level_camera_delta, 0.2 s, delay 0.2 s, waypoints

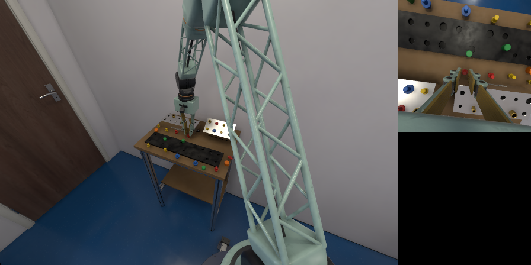R -70 590 738, 0 100 1, -92 0 40, 24. Base. Head -21 39. Camera 1523, 0 63 78, 100 0 0

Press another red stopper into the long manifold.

R499513500501500500500 B500500499 E500500
